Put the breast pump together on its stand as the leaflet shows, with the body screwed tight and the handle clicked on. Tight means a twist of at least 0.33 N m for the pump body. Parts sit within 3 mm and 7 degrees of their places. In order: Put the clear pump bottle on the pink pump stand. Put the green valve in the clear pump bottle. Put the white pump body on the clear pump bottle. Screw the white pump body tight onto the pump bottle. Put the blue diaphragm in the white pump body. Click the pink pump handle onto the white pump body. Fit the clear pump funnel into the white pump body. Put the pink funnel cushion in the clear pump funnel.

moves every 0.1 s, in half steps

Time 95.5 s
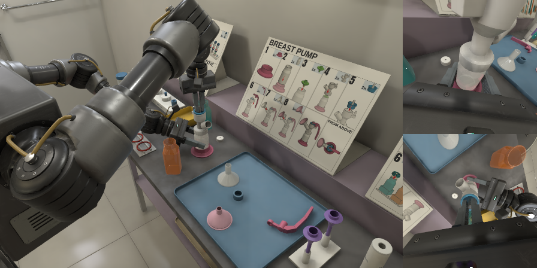C536 R492631463500600500405500470008e493545403 L496665463592537486484500401051e385604497

R499482502
R498482499
R501482498
R501484498
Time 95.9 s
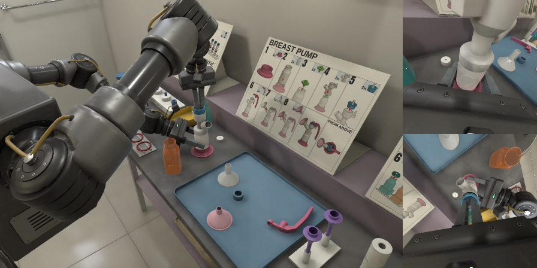C536 R492628464500600500405500470008e492543403 L496665463592537486484501401051e385604497

R500492500
R498502499
R498508499
R501510498
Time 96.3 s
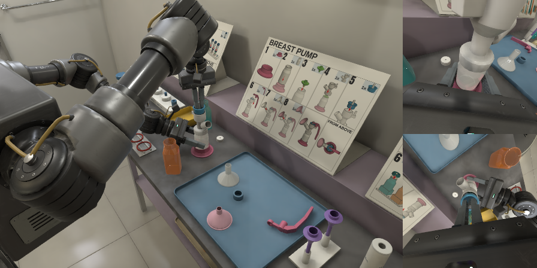C536 R492628463500600500405500470008e492543402 L496665463592537486484500401051e385604497

R503510500
R502510501
hold
hold
